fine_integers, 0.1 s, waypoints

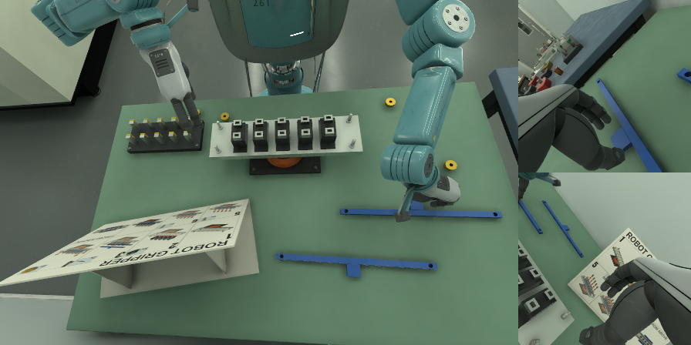R 491 -180 244, 0 0 -100, 97 26 0, 63, tips 15 8 125, 21 86 126, 4 86 126. L 646 327 39, 0 0 -100, -4 -100 0, 41, tips 15 -19 125, 21 -75 125, 5 -75 126. Base. Camera 808 22 678, -36 -13 -92, -2 99 -13
49093,-17958,24419,19100,24868,-25,6320,1529,794,12468,2098,8614,12565,387,8614,12564,64608,32674,3939,-31407,582,62,4118,1462,-1888,12458,2102,-7477,12543,453,-7537,12556,0,0,0

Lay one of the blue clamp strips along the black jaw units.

49043,-17896,24379,19220,24880,58,6357,1530,811,12470,2095,8662,12564,391,8660,12568,64732,32623,1473,-31407,585,48,2780,1470,-2619,12460,2100,-6821,12544,454,-6780,12557,44,-30,-5
